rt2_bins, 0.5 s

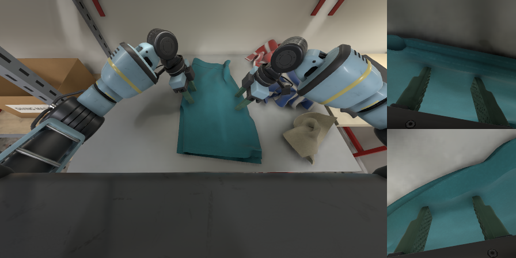R 542 -179 783, 5 33 -94, -99 15 0, 57. L 573 6 784, -6 -40 -91, 99 -15 0, 56. Base. Head 0 63. Camera 207 0 1190, 46 0 -89, 0 -100 0

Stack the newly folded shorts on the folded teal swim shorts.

0 128 128 126 128 128 128 126 128 128 126 128 128 128 126 128 128 128 128 128
